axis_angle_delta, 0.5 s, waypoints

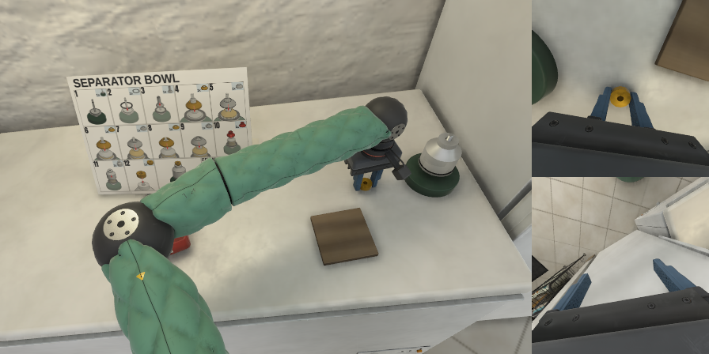R 692 -262 239, 0 0 -100, 0 100 0, 110. L 794 270 15, -1 0 -100, -43 90 0, 32. Camera 285 348 662, 59 21 -78, 24 -97 -8

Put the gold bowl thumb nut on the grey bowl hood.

right position: 0.0 0.0 0.0; rotation: 0.88 -0.46 0.10 0.1
left position: 0.0 0.0 4.0; gripper: 0.0
